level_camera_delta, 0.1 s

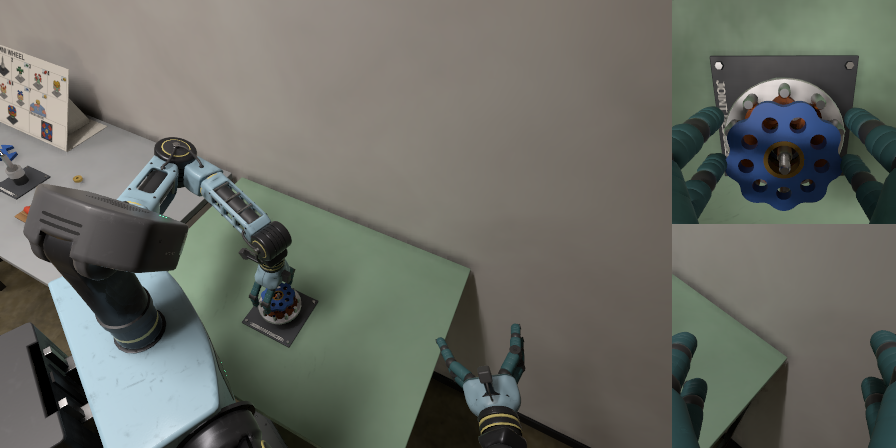R 280 683 325, 9 20 98, 91 -42 0, 112, tips 19 -66 131, 19 66 131, -19 66 131, -19 -66 131. L -137 905 568, -7 100 4, 47 0 88, 80, tips 19 48 131, 19 -48 132, -19 -50 131, -19 50 131. Base. Camera 997, 2 75 67, 100 -3 0

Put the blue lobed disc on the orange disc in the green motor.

R500500500500500500500t500500500i500500500m500500500r500500500 L500501500500500500501t500500500i500500500m500517500r500484500 B500500500
